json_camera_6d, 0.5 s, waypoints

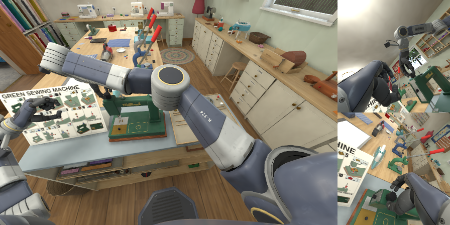R -298 -92 535, 0 64 77, 6 -76 64, 36, tips 15 21 124, 24 72 125, 6 72 125, -10 40 65, -22 39 58. L -450 -21 476, 68 -20 71, -29 81 51, 12, tips 17 -28 106, 17 -66 108, 6 -43 74, -10 -40 66, -21 -39 59. Base. Head -11 50. Camera 625, 0 -64 -77
{"right": {"position": [-0.298, -0.092, 0.535], "rotation": [-0.998, -0.043, 0.036, 0.056, -0.764, 0.643], "gripper": 0.036, "thumb": [0.015, 0.021, 0.124], "index": [0.024, 0.072, 0.125], "middle": [0.006, 0.072, 0.125], "ring": [-0.010, 0.040, 0.065], "little": [-0.022, 0.039, 0.058]}, "left": {"position": [-0.450, -0.021, 0.476], "rotation": [0.673, 0.553, -0.491, -0.291, 0.809, 0.511], "gripper": 0.012, "thumb": [0.017, -0.028, 0.106], "index": [0.017, -0.066, 0.108], "middle": [0.006, -0.043, 0.074], "ring": [-0.010, -0.040, 0.066], "little": [-0.021, -0.039, 0.059]}, "base": [0.000, 0.000, 0.000], "head": [-0.200, 0.869]}

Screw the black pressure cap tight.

{"right": {"position": [-0.299, -0.091, 0.535], "rotation": [-0.955, 0.224, -0.195, -0.296, -0.733, 0.612], "gripper": 0.035, "thumb": [0.015, 0.022, 0.124], "index": [0.024, 0.072, 0.125], "middle": [0.006, 0.072, 0.125], "ring": [-0.010, 0.040, 0.065], "little": [-0.021, 0.039, 0.059]}, "left": {"position": [-0.450, -0.021, 0.476], "rotation": [0.673, 0.553, -0.491, -0.292, 0.809, 0.511], "gripper": 0.012, "thumb": [0.017, -0.028, 0.106], "index": [0.017, -0.066, 0.108], "middle": [0.006, -0.044, 0.073], "ring": [-0.010, -0.040, 0.066], "little": [-0.021, -0.039, 0.059]}, "base": [0.000, 0.000, 0.000], "head": [-0.199, 0.869]}
